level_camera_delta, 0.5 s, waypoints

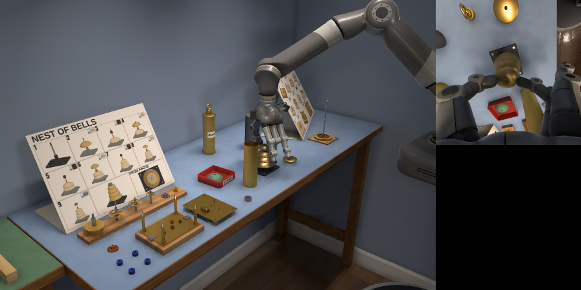R 175 609 1418, 0 100 0, 48 0 -88, 36, tips 0 -34 158, 30 106 171, 0 25 160, -30 100 174. Camera 701, 0 39 92, 100 0 0

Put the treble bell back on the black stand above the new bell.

R500507500500500500502t500498500i500501500m500501500r500501500
